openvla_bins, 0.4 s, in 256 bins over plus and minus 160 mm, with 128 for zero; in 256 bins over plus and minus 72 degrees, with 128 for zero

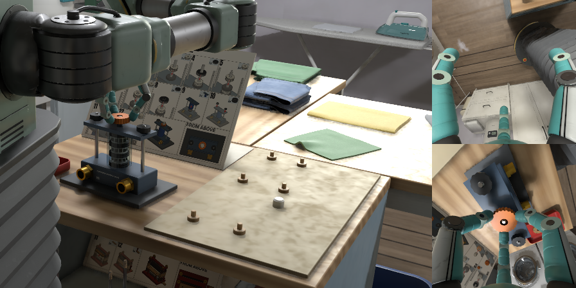R -206 -64 1379, -7 94 32, -100 -6 -2, 36, tips 0 -27 146, 23 15 147, -20 12 146. L -628 -201 1233, -6 94 32, 99 11 -12, 142, tips 0 82 147, 71 -41 147, -71 -41 147. Base. Camera 1429, 7 -94 -33

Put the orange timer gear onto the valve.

127 131 129 128 128 128 38 128 128 128 128 128 128 128 128 128 128 128 128 128 128 128 255 128 128 128 128 128 128 128 128 128 128 128 128
